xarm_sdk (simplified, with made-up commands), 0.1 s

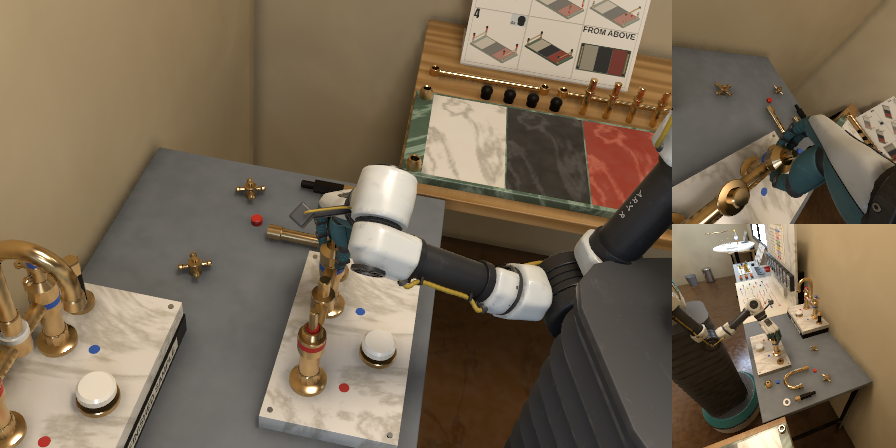R 405 -330 158, 0 0 -100, 24 -97 0, 34, tips 15 21 124, 24 70 126, 6 70 125, -10 42 56, -22 42 51. Base. Camera 531 430 938, -12 -72 -69, -99 8 8
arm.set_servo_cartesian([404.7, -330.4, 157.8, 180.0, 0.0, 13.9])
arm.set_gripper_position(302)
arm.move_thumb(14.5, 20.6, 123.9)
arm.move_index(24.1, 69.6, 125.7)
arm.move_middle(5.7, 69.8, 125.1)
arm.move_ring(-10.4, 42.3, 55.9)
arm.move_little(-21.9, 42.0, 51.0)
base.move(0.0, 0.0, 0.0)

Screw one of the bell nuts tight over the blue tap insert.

arm.set_servo_cartesian([405.4, -329.5, 157.2, 180.0, 0.0, -0.6])
arm.set_gripper_position(172)
arm.move_thumb(16.9, 38.1, 120.0)
arm.move_index(22.7, 60.4, 123.6)
arm.move_middle(5.6, 61.2, 122.3)
arm.move_ring(-10.6, 42.5, 55.5)
arm.move_little(-21.3, 41.2, 50.9)
